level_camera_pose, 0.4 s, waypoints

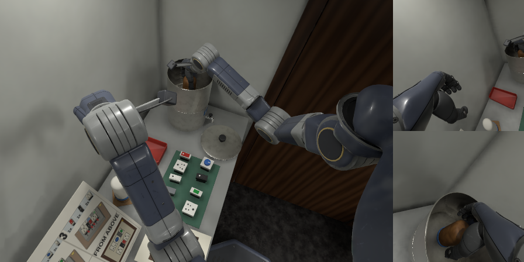R 28 694 738, 1 100 0, -29 0 96, 83, tips 15 -2 124, 21 95 126, 4 96 125, -13 96 121, -28 96 107. L -149 461 338, -6 98 21, 58 20 -79, 43, tips 15 -20 124, 21 -77 125, 4 -79 125, -12 -81 122, -27 -82 110. Base. Camera 1638, 7 81 58, 100 -9 0
R507674434501600500471500596083t500500500i500500500m500500500r500500500l500500500 L463615335494598521558520421043t500500500i500500500m500500500r500500500l500500500 B500500500

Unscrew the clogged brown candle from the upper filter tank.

R507673433500600500430500572083l500501500 L459627333497592538522538410052t500507500i500496500m500498500l499498499
